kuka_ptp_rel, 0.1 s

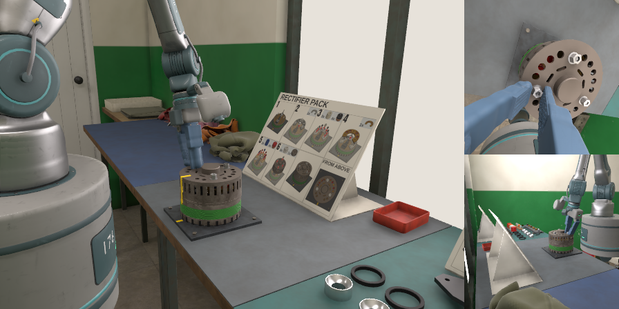R joints -48 27 130 -29 31 -133, 332 238 131, 12 -24 -96, 42 -87 26, 17. Torso joints 255. Camera 328 -632 399, 10 96 -27, 99 -11 0

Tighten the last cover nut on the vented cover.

PTP_REL {A1 0.00, A2 -0.29, A3 0.45, A4 -0.39, A5 -0.53, A6 -0.67}
